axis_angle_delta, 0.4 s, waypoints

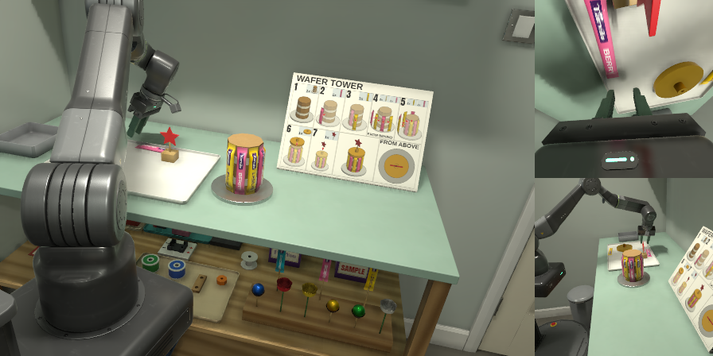R 641 401 64, -16 40 -90, -98 -16 10, 33. Base. Camera -304 -429 561, 82 33 -46, 41 -91 9

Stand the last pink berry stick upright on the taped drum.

position: 1.5 -3.0 -0.8; rotation: -0.95 -0.30 0.02 23.8; gripper: 0.0
base: 0.0 0.0 0.0
